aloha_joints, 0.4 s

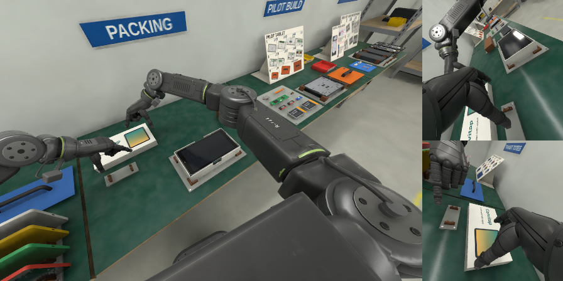R joints 84 9 -85 47 121 -60 -40, 615 57 122, -19 20 -96, 34 93 13, 60, tips 13 -10 103, 13 87 104, 5 37 62, -9 34 55, -18 33 50. L joints 77 61 -79 113 99 -51 -21, 479 146 125, 2 -10 -99, -39 92 -10, 60, tips 13 10 103, 13 -89 104, 5 -36 63, -8 -34 55, -18 -33 50. Torso joints 680. Base. Camera 124 -31 526, 57 -27 -77, -43 -91 0
[1.341, 1.062, -1.379, 1.966, 1.725, -0.898, -0.365, 0.75, 0.013, 0.010, 0.103, 0.013, -0.089, 0.104, 0.005, -0.036, 0.063, -0.008, -0.034, 0.055, -0.018, -0.033, 0.050, 1.460, 0.157, -1.486, 0.820, 2.120, -1.042, -0.695, 0.74, 0.013, -0.010, 0.103, 0.013, 0.087, 0.104, 0.005, 0.037, 0.062, -0.009, 0.034, 0.055, -0.018, 0.033, 0.050, 0.680, 0.000, 0.000, 0.000]

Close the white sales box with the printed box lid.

[1.289, 1.126, -1.350, 1.861, 1.780, -0.795, -0.219, 0.75, 0.013, 0.010, 0.103, 0.013, -0.089, 0.104, 0.005, -0.036, 0.062, -0.008, -0.034, 0.055, -0.018, -0.032, 0.050, 1.437, 0.218, -1.485, 0.858, 2.112, -0.932, -0.488, 0.74, 0.013, -0.011, 0.103, 0.013, 0.089, 0.104, 0.005, 0.037, 0.062, -0.009, 0.034, 0.055, -0.018, 0.033, 0.050, 0.680, 0.000, 0.000, 0.000]
